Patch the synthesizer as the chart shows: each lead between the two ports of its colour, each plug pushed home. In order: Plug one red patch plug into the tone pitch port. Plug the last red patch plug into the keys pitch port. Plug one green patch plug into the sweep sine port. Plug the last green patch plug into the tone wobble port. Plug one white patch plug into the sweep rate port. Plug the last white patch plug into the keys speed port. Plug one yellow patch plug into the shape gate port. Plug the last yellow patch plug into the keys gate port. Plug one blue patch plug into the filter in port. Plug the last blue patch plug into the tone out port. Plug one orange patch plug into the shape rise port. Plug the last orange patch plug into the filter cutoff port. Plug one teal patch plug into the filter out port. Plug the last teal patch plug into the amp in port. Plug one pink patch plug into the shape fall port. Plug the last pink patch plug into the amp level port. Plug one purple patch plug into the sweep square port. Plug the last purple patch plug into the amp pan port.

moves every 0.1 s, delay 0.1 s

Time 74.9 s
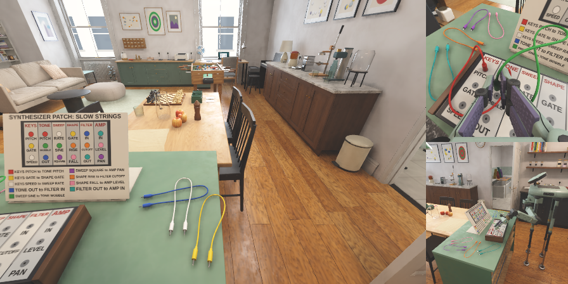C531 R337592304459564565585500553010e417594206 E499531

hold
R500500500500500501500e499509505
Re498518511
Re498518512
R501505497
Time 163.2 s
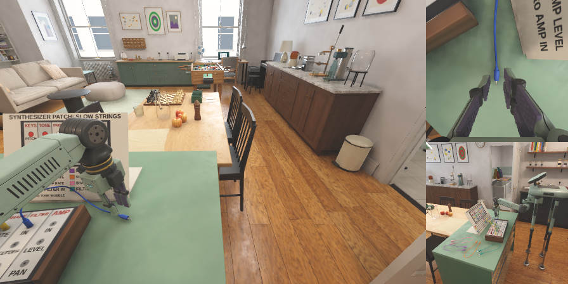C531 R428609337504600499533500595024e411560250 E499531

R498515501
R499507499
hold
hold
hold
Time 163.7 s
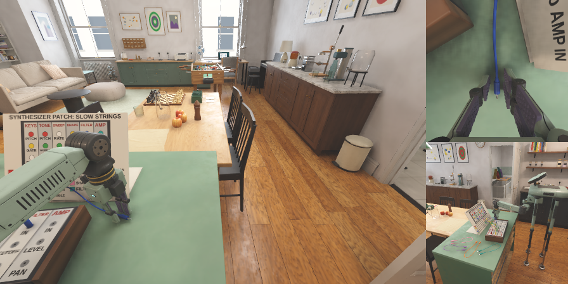C531 R426616338503600499533500594024e410563250 E499531

R500500500500500500476
hold
hold
hold
hold
hold
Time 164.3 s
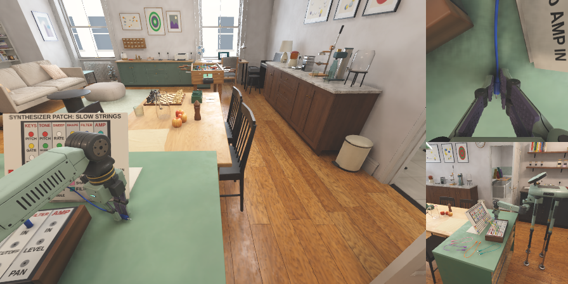C531 R426616338503600499533500594011e410563250 E499531

hold
hold
R500496500
R500490500
R499480499501501501500
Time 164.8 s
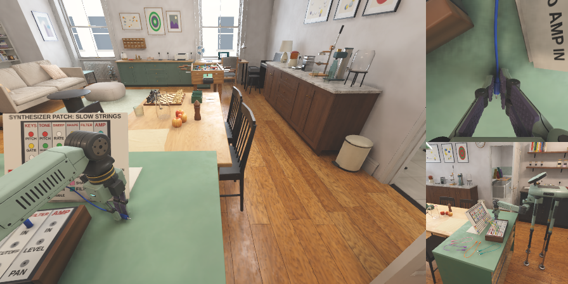C531 R426615338503600499533500594010e410563250 E499531

R498470497501503503500
R497460495502504505500
R497452493502506506500
R495448490503508508500
R492449488504509510500
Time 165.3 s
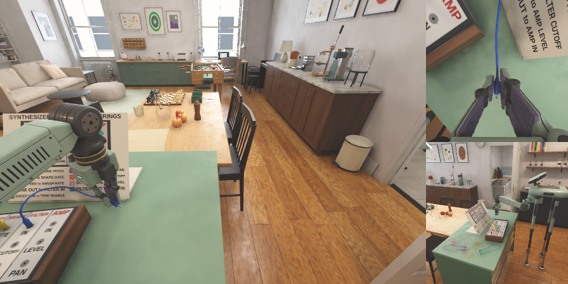C531 R425595335495600503541499591010e412554247 E499531

R488449486506510511500
R484452485506510512500e504492479
R477458484507509512500e501501478
R469464483507509512500
R461471482507508511500
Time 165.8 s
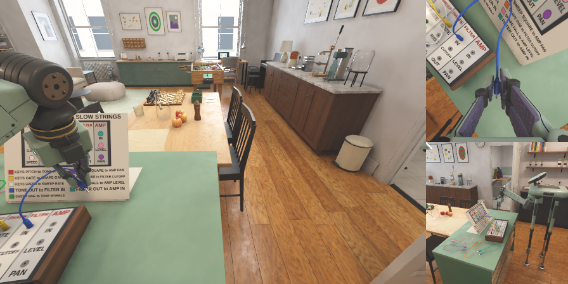C531 R416570327476595517556499583010e416546236 E499531

R456478482507506510500
R452484482507505509500
R451489482507504509500
R449492481507504510500
R449494480508504510500
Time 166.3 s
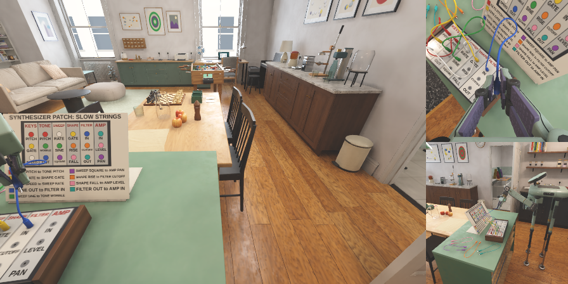C531 R391560318463587532565500576010e416551221 E499531

R449498480508505509500
R450502480509505509500
R450506480509505510500
R451510480510505510500e499546483
R453516482511505510500e497558491
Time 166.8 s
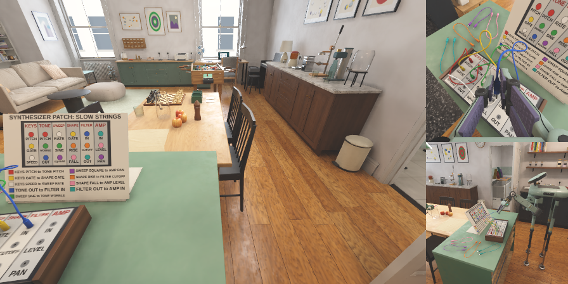C531 R364561307453573549572500569010e417565208 E499531

R453522484511505510500
R457527485511505510500e502566500
R464532486510505509500e504569507
R471539488508504507500e509564507
R480540489506503506500e512555506
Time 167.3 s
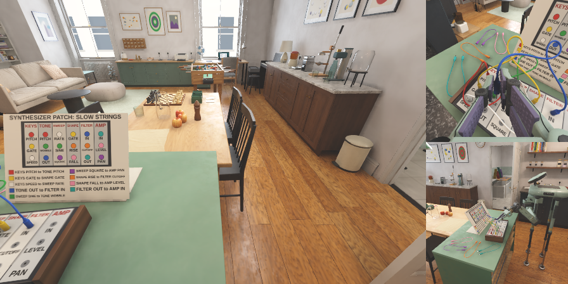C531 R342574299448554566579500562010e417598206 E499531

R488537490505502504500e513547506
R494532492503501502500e512539508
R498525494501500501500e510531510
R501516497e507521509
R501510499e504512506
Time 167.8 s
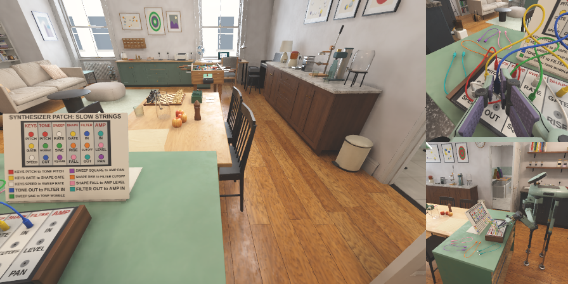C531 R337591294447547571580500560010e423621210 E499531

hold
R500501500
hold
hold
R502501497
R503503495e504508503
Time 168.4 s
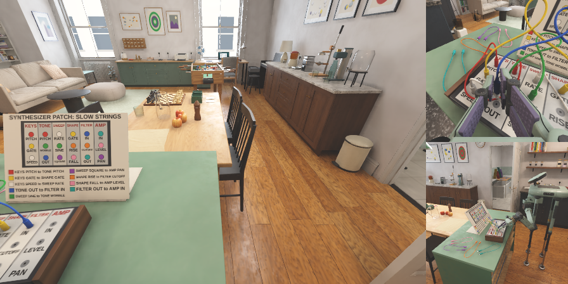C531 R337593294447547570580500560010e424624212 E499531

R503505495
R502506498
R501505499
R500505500
R500507499
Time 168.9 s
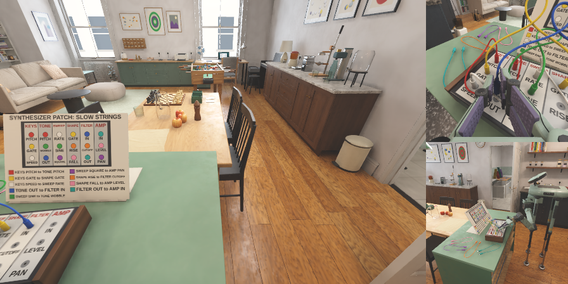C531 R338595292447547570580500560010e426628212 E499531

R501507499
R502505497e503507502
R503505496e502507504
R504505494499500498500
R504505493
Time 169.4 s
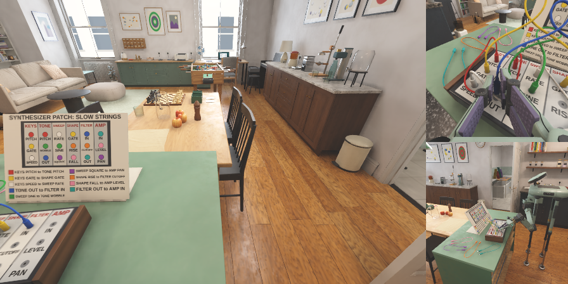C531 R339596292446545571580501560010e428630213 E499531

R503506493
R502507495
R501508497
R500509499497500497500
R499509500493500494500
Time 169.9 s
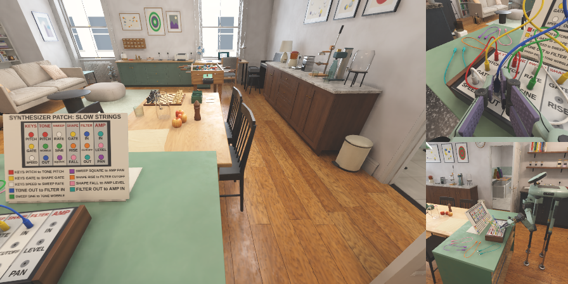C530 R340596290446545572580501560010e428631213 E499531

R499509501489500491500e487476495
R499509501487500489500e484469495
R499508500488500490500
R499508500491499492500
hold
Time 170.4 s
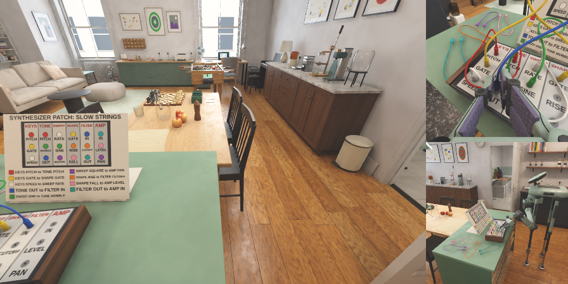C530 R340596291452560564581501559010e422620212 E499531

hold
hold
R500505499
R500501499
R499495501
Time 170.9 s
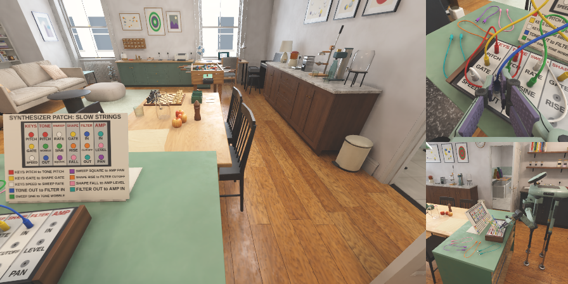C530 R339595291453562562580500560010e421618212 E499531

R497490503499501499500
R495490507
R493495509500500500500
R495499506
R498499502
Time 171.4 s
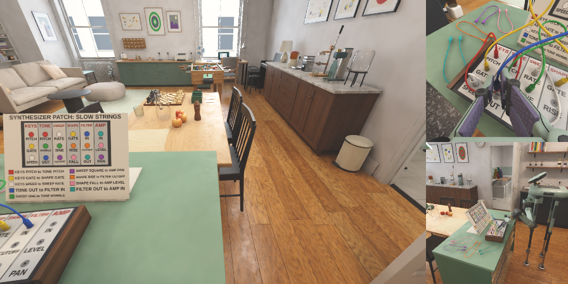C531 R338592293455564562580500559010e418613214 E499531

hold
hold
R503502496
R506504492
R506505492
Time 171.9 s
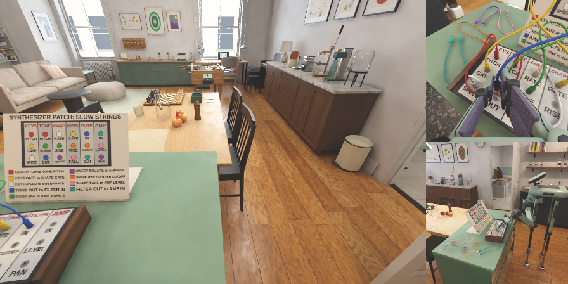C531 R338593293454564562580500560010e418613214 E499531

R504506496
R502507498
R501506500
R500506500
R500507500
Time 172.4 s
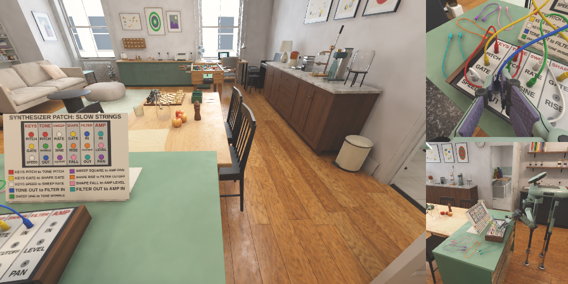C531 R339595291454564562580500560010e421617212 E499531

R501506499
R501505498
R501505498
R501505499
R500505500497500497500
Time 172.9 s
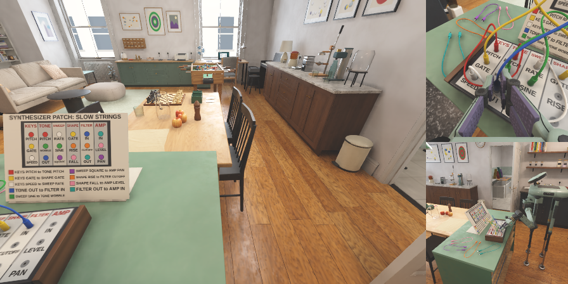C531 R340597291454563562580500560010e421619212 E499531

R500504500496500496500
hold
hold
hold
R501507499
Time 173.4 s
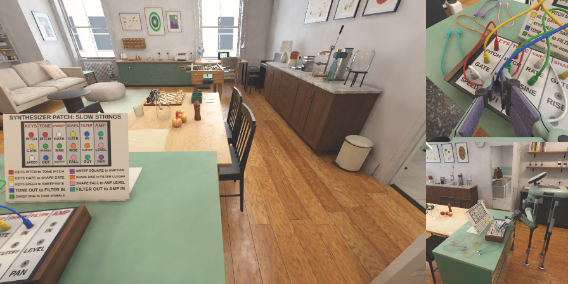C531 R339597291455566561580500560010e420617212 E499531

R501510499
R501512499
R500512500498500498500
R500510500
hold
R500506500
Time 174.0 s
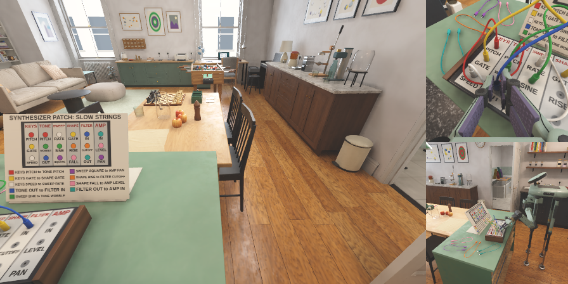C530 R339599291455565561580500560010e421618212 E499531

R500502500
R500501500
hold
hold
R501501500499500500514
